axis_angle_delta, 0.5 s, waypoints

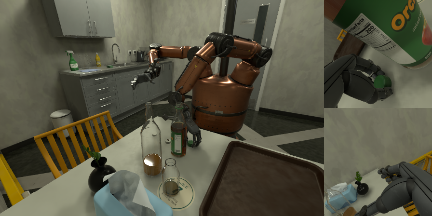R 505 -250 260, 60 76 -26, 79 -62 0, 81, tips 13 -10 103, 18 89 104, 3 90 105, -11 90 102. L 514 20 13, 0 0 -100, -26 -97 0, 24, tips 13 -20 104, 18 -56 105, 3 -58 105, -10 -51 102. Camera 1037 244 426, -75 -54 -39, -58 82 -3

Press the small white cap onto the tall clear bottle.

right position: 1.1 2.0 -4.0; thumb: 0.0 0.0 0.0
left position: 0.0 0.0 1.2; rotation: -0.38 -0.11 -0.92 0.8; gripper: 0.9; thumb: 0.0 -1.2 -0.3; index: -0.1 0.9 -0.3; middle: 0.0 0.6 -0.2; ring: 0.0 0.1 0.0
